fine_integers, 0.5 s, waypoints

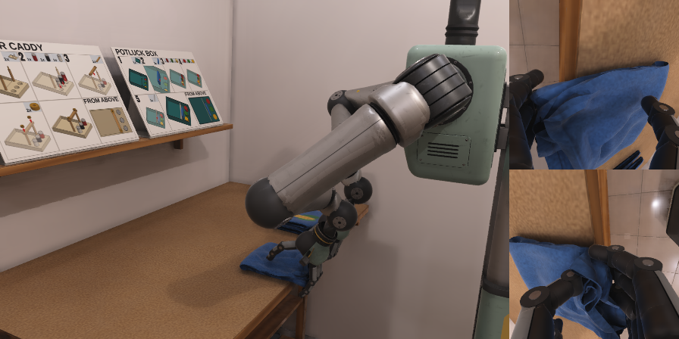R 378 -85 827, 45 8 -89, -89 4 -45, 4, tips 0 -10 143, 23 4 144, 0 12 146, -23 7 144. L 404 37 814, 58 -5 -81, 81 7 58, 108, tips 0 64 146, 23 -62 147, 0 -62 147, -23 -62 147. Base. Camera -44 1119 1363, 45 -86 -22, -88 -47 4
37824,-8500,82708,-19057,19486,-3763,394,0,-1001,14280,2303,352,14371,0,1163,14624,-2303,683,14448,40394,3700,81434,17881,18955,5209,10838,0,6404,14566,2303,-6248,14724,0,-6204,14686,-2303,-6203,14684,0,0,0

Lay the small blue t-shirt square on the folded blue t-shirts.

37864,-8492,82742,-18968,19574,-3814,0,0,-26,13760,2303,333,14333,0,234,14300,-2303,375,14339,38967,3629,82239,17882,18943,5206,7818,0,5088,14565,2303,-4333,14696,0,-4315,14679,-2303,-4313,14677,2,1,1
